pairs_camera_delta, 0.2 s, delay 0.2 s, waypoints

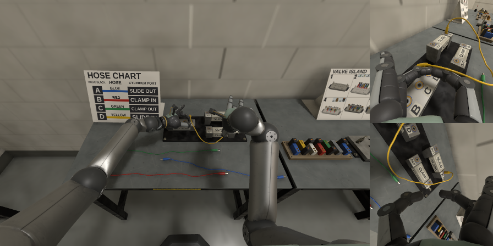R 186 -7 686, 7 1 100, 34 -94 -2, 29, tips 0 -24 129, 23 102 129, 0 22 130, -23 102 129. L 27 -26 856, 82 -14 56, 51 64 -58, 0, tips 0 8 130, 23 -86 142, 0 -5 133, -23 -86 142. Base. Camera 722, 0 -66 -75

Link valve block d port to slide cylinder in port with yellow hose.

R: position x=-50 y=+49 z=+10 rotation rx=-7.4 ry=+1.0 rz=-6.7 thumb thumb_x=+0 thumb_y=+1 thumb_z=+0 index index_x=+0 index_y=-1 index_z=+1 middle middle_x=+0 middle_y=-1 middle_z=+0 ring ring_x=+0 ring_y=-1 ring_z=+0 | L: position x=+1 y=+0 z=+0 rotation rx=-0.1 ry=+0.1 rz=+0.2 thumb thumb_x=+0 thumb_y=-5 thumb_z=-4 index index_x=+0 index_y=-5 index_z=-4 middle middle_x=+0 middle_y=+10 middle_z=-6 ring ring_x=+0 ring_y=-5 ring_z=-4 | base forward=+1 left=+0 turn_left=+0.0
